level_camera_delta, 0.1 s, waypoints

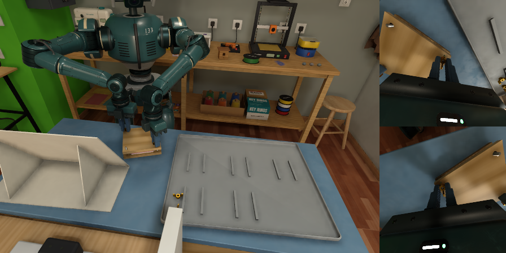R -260 566 753, 0 100 -1, 99 -1 -15, 14. L -119 564 662, 1 100 0, 58 0 -82, 14. Base. Camera 620, 2 59 81, 100 -3 0

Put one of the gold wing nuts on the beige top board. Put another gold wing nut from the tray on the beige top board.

R500500500500500500495 L500500500500501500506 B500500500
